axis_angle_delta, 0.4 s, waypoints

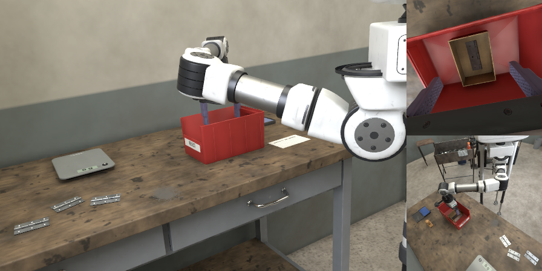R 630 -432 116, 0 0 -100, -71 -71 0, 110. Camera 342 683 413, 29 -91 -29, -96 -28 -9

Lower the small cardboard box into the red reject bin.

position: 0.1 0.2 7.5; rotation: 0.95 0.23 0.19 0.1
